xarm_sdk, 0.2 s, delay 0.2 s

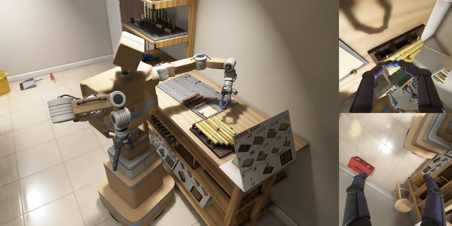R 324 -278 186, 0 -7 -100, -32 95 -7, 126, tips 0 -74 146, 0 74 147. L 414 484 117, 31 -66 -68, 79 -22 58, 9, tips 0 13 146, 0 -13 146. Base. Camera 975 -692 1010, -53 60 -60, 74 67 1
right.set_servo_cartesian([323.6, -278.3, 185.8, -176.3, -1.3, -161.4])
right.set_gripper_position(850)
right.move_thumb(0.0, -74.4, 146.1)
right.move_index(0.0, 73.7, 146.7)
left.set_servo_cartesian([414.2, 484.1, 117.0, 139.8, 26.8, 53.2])
left.set_gripper_position(64)
left.move_thumb(0.0, 13.3, 145.7)
left.move_index(0.0, -12.7, 146.5)
base.move(0.0, 0.0, 0.0)

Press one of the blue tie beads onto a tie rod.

right.set_servo_cartesian([323.1, -277.8, 185.9, -176.2, -1.3, -161.5])
right.move_index(0.0, 73.6, 146.8)
left.set_servo_cartesian([414.0, 484.6, 117.1, 139.7, 26.8, 53.2])
left.set_gripper_position(0)
left.move_thumb(0.0, 8.6, 144.2)
left.move_index(0.0, -5.2, 143.8)
base.move(2.7, 0.8, -0.8)
